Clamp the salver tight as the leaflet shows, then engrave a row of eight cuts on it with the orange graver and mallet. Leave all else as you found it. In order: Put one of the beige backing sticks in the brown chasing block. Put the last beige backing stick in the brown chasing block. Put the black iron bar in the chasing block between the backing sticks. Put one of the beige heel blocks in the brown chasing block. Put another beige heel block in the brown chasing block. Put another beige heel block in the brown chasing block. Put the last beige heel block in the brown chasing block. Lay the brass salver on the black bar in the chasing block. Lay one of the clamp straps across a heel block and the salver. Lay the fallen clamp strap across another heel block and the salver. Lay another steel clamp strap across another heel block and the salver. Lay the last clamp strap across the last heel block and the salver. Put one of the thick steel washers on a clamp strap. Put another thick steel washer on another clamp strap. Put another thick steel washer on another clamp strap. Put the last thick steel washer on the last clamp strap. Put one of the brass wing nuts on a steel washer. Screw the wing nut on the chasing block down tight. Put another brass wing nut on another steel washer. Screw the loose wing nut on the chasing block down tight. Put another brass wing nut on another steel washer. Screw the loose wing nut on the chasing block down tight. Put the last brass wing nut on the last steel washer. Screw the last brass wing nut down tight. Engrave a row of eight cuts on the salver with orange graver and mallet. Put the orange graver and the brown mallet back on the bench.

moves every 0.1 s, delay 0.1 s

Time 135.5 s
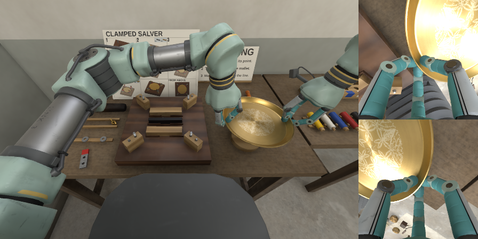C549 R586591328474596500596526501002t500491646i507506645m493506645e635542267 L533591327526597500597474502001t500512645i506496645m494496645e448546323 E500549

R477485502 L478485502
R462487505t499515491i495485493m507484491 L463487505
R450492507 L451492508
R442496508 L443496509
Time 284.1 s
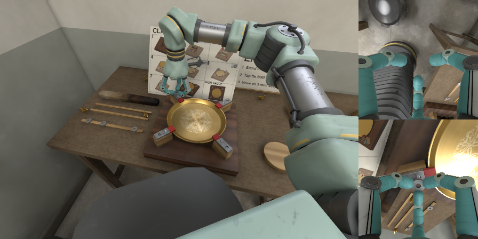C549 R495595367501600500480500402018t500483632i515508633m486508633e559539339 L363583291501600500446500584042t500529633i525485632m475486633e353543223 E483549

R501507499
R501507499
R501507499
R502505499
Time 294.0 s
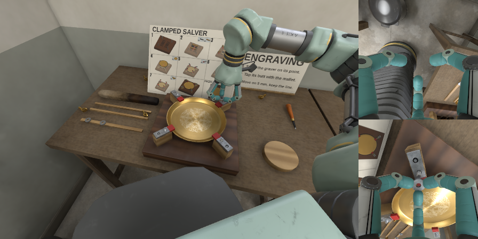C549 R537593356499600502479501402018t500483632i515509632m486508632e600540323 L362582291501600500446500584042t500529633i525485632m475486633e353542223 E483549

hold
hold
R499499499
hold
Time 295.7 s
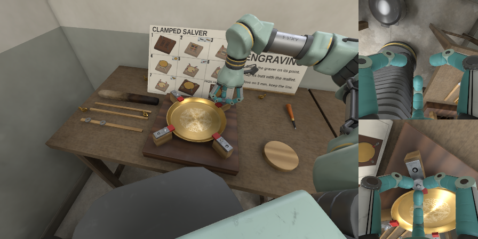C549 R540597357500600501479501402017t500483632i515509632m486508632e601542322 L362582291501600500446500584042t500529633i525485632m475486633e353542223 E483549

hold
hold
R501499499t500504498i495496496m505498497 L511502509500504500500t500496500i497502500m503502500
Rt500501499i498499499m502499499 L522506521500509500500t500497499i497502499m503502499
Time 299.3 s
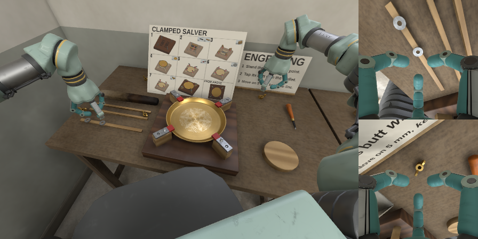C549 R596604388500600500530500404034t500475632i522512632m479513632e606542317 L416604346499600500521500598034t500525632i521488632m478488632e383549284 E483549

R503524500 L500530496
R502526501 L500533497
R501527500 L499529498
R500526499 L499523498
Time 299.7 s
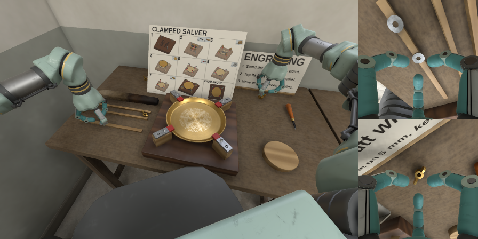C549 R597613388500600500529500404034t500475632i522512632m479513632e606547318 L416615345500600500521500598034t500525632i521488632m478488632e382555283 E483549

R500522498 L499514498
R499516498
R499509498
hold
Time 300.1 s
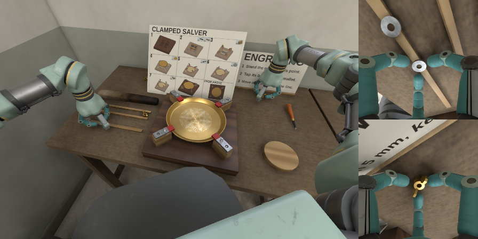C549 R597619388500600500529500404034t500475632i522512632m479513632e606550318 L416618345500600500521500598034t500525632i521488632m478488632e382558283 E483549

hold
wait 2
Lt500494500i496502500m504502500
hold
Li496502500m504502500
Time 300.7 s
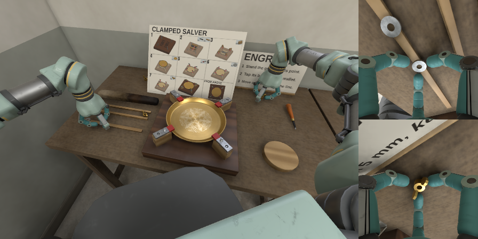C549 R597620388500600500529500404034t500475632i522512632m479513632e606550318 L416618345500600500521500598028t500521633i519489633m480488633e382558283 E483549

Lt500497500i501500500m504503500
Lt500497500i501500500m504503500
Lt500497500m504503500
Lt500497500m505504499
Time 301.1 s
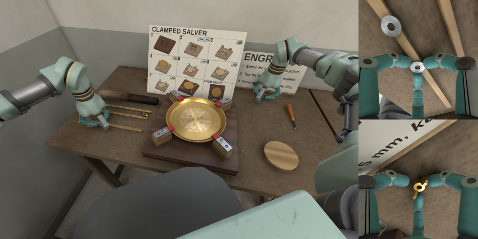C549 R597620388500600500529500404034t500475632i522512632m479513632e606550318 L416618345500600500521500598023t500517633i519489633m483489634e382558283 E483549

Lt500496500m505504499
Lt500496500m505505499
Lt500496500m505505499
Lt500501499m503504498
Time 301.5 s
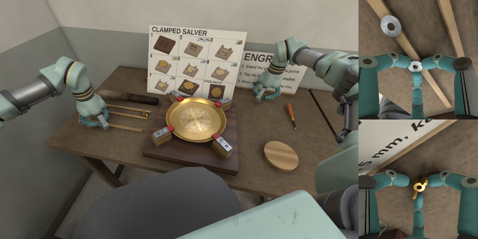C549 R597620388500600500529500404034t500475632i522512632m479513632e606550319 L416618345500600500521500598020t500514633i519489633m486489635e382558283 E483549

Lt500499498i497502499m504505496
Lt500497497i494504497m506507494
Lt500495497i492504496m508508493
Li493504496
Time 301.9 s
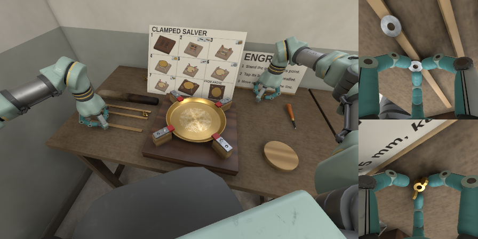C549 R597620388500600500529500404034t500475632i522512632m479513632e606550319 L416618345500600500521500598019t500515632i518489632m487489634e382558283 E483549

Lt500494497
L499496500i495504497
L499491500
L499481500e502494502
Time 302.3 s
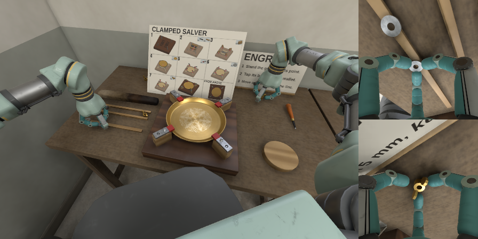C549 R597620388500600500529500404034t500475632i522512632m479513632e606550318 L416618345500600500521500598018t500514633i517490632m487489634e382558283 E483549

L500467499
L500460498
L500457498t500498498i497503497m504505496
L500464498
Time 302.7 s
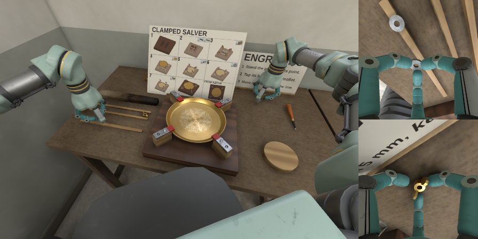C549 R597620388500600500529500404034t500475632i522512632m479513632e606550318 L416607345500600500521500598016t500514632i517490632m488491633e382552283 E483549

L500477499i497503498
Lt500497498i497502498m504504497
hold
hold
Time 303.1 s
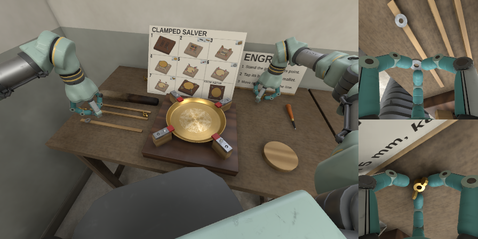C549 R597620388500600500529500404034t500475632i522512632m479513632e606550318 L416602345500600500521500598017t500514632i517491632m487492633e382548283 E483549

hold
Rt500505500i496498500m504497500 L509490495499500500500
R500499499 L521481490498500501500
Rt500505500i496498500m504497500 L540472484497500501500
R500498499t500503500i496498500m504498500 L555470479496500501500
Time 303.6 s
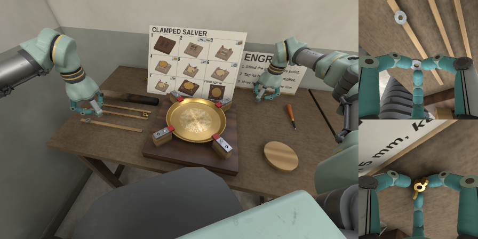C549 R597620388500600500529500404026t500479632i519511633m482510633e606550318 L420598344500600499521501598017t500514632i517491632m487492633e384545285 E483549

Rt500503500i496498500m504498500 L567476475495500501500
R499498498t500503500i496497500m504498500 L573486472494500501500
Rt500504500i496497500m504498500 L575493470494500501500
Rt500504500i496497500m504498500 L575497470494500501500
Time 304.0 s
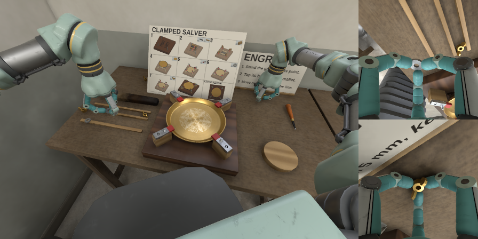C549 R597620388500600500529500404018t500483633i515508633m486508633e605550318 L442591336498600493521507598017t500514632i517491632m487492633e394541292 E483549

Rt500499500i500500499m504497500 L576498470494500501500e551507528
Rt500500499i498499499m501499499 L576498470494500501500e554508526
Rt500503498i495497497m503498497 L575498471495500501500i497503498m504503498e557510524
R500497499t500506497i493495496m505497496 L571498472495500501500
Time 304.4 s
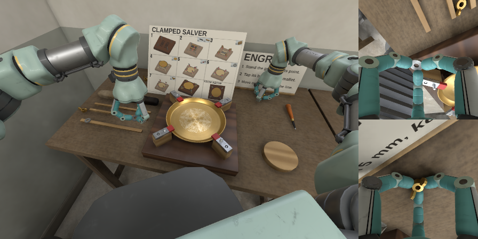C549 R597620388500600500529500404015t500483633i514508633m488507633e606550318 L467591327497599486521514597017t500514632i517491632m487492633e411543301 E483549

R499493499t500504498i495496497m504498497 L558501477
R499489499 L541505483497500500500
R499483498 L522505490
R499477498
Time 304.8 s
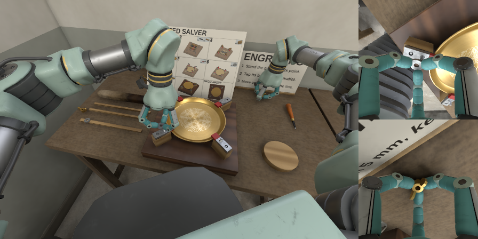C549 R597618388500600500529500404013t500484632i513508633m489506632e605549318 L485592320495598482521518596016t500514632i518491632m488492633e424545305 E483549

R499467498
R499460498 L500499498
R499460498
R499466498
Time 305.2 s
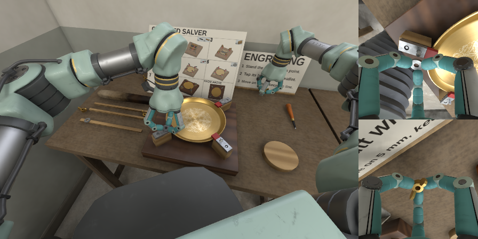C549 R597608388500600500529500404013t500484632i513508633m489506632e606544317 L487592319496598482521519596016t500514632i518491632m488492633e424546305 E483549

R499477499
hold
hold
hold
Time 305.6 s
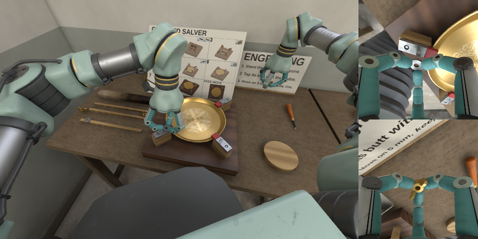C549 R597601388500600500530500404013t500484632i513508633m489506632e605541318 L487592319496598482521519596016t500514632i518491632m488492633e424546305 E483549

hold
Ri496495497 L495502502499499500500t500497499i497504497m504502497
R499498498 L491505506498500500500
L491507506
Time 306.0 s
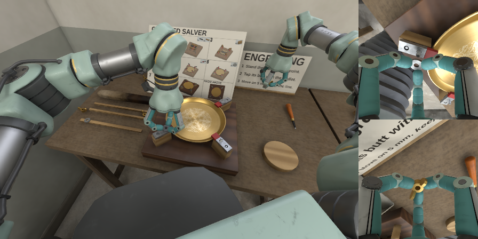C549 R597601388500600500529500404013t500484632i513507633m489506632e605541318 L486593320496598481520520596017t500514632i518491632m488492633e424546305 E483549

L495506504
Rm502499499 L498504500
L499502498
L499502498t500496498i495503497
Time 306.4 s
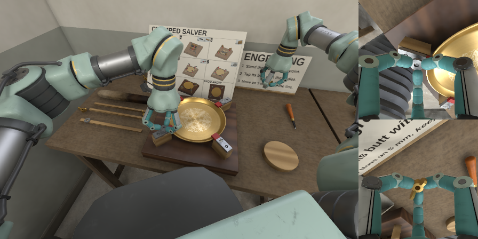C549 R597601388500600500529500404013t500484632i513507633m489506632e605541318 L485595321496598480521521596017t500514632i519492632m488492633e423547305 E483549

L500503498
L500504499
L499504499
L499503499
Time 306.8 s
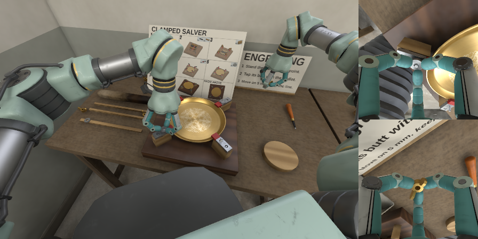C549 R597601388500600500529500404013t500484633i513507633m489506632e605541318 L485596321496598480521520596017t500514632i518492632m488492633e423548305 E483549

hold
hold
Li494503496m504503497
hold
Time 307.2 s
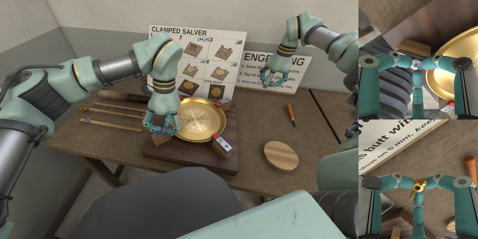C549 R597601388500600500529500404013t500484633i513507633m489506632e605541318 L485597321496598480521520596016t500514632i518491632m488492633e423548305 E483549

Lt500496498
R499492497 Lt500498499i497502498m503502498
R498483495500498500500 Lt500501500i500501500m501500500
R493475485500489500500t500504497 Lt500502500i502499500m499499500
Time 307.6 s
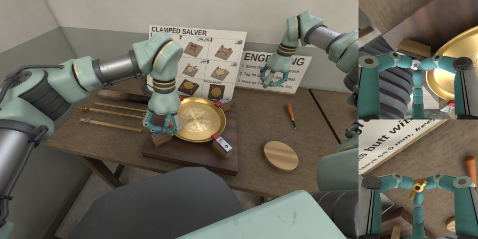C549 R597600388500600500530500405013t500484633i513507633m489506632e606541317 L485597321496598480521520596017t500514632i518491632m488492633e423548305 E483549

R485474468500474500500 Lt500503500i503499500m497498500
R478476452500460500500 L498492498t500504501i504498500m496498500
R474478442500451500500 L497481499t500510501i506496500m491496500
R473478438500448500500t500505498i495495496m502498499 L485469503501500500500t500509501i503497501
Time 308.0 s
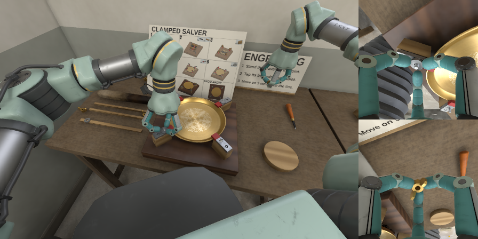C549 R591592376500600500562500422013t500484632i513507633m489506632e614538308 L485595321496598480521521596026t500519632i522489632m483490633e423547305 E483549

R472478437500447501500t500505497i494494495m503497498 L465463510503499499500i500498500
R471478437499447500500t500506497m504497498 L445466516504499499500t500502500
R470478438499446500500m504497497 L430475520505500499500i498500500
R473480443499451500500 L423485522505500499500e448487477
